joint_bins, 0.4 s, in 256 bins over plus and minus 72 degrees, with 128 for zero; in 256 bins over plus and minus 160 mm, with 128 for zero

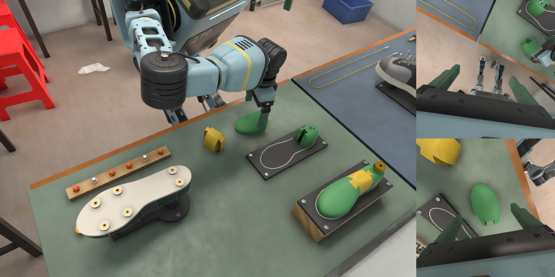R joints 134 35 -103 120 -85 80 26, 425 -120 77, 0 0 -100, -85 53 0, 107. L joints 139 31 -60 118 -56 115 -81, 342 129 322, 0 0 -100, 0 -100 0, 110. Torso joints 329. Base. Camera 735 -699 738, -40 47 -79, 72 70 5

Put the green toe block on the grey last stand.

123 127 125 127 122 125 128 219 128 128 128 128 128 128 128 255 128 128 128 128
